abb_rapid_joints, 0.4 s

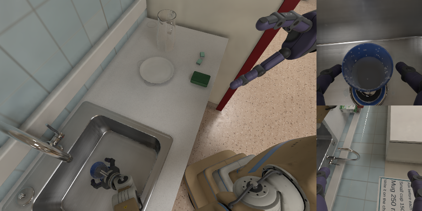R joints 130 -10 -65 69 -33 13 119, 261 274 1428, 0 99 -16, 0 16 99, 126, tips 0 -74 146, 0 74 147. L joints 47 97 -95 98 0 -31 -150, 329 717 822, 56 50 -66, 67 -74 0, 89, tips 0 53 146, 0 -53 147. Torso joints 469. Camera 125 495 1636, 46 -17 -87, -37 -93 -1
T_ROB_R: MoveAbsJ [130.5,-10.0,-64.6,69.5,-33.1,12.8,118.5], vmax, fine, tool0;
T_ROB_R: g_MoveTo 126.1;
T_ROB_R: Set_thumb [0.0,-74.5,146.1];
T_ROB_R: Set_index [0.0,73.7,146.7];
T_ROB_L: MoveAbsJ [47.4,96.6,-95.1,97.8,0.2,-31.5,-150.3], vmax, fine, tool0;
T_ROB_L: g_MoveTo 88.7;
T_ROB_L: Set_thumb [0.0,52.8,146.3];
T_ROB_L: Set_index [0.0,-52.5,146.8];
Set_torso [468.9];

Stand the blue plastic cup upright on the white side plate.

T_ROB_R: Set_thumb [0.0,-74.4,146.1];
T_ROB_R: Set_index [0.0,73.6,146.8];
T_ROB_L: MoveAbsJ [47.0,96.8,-95.5,98.2,1.1,-31.8,-150.4], vmax, fine, tool0;
T_ROB_L: g_MoveTo 79.6;
T_ROB_L: Set_thumb [0.0,46.8,146.3];
T_ROB_L: Set_index [0.0,-48.5,146.8];
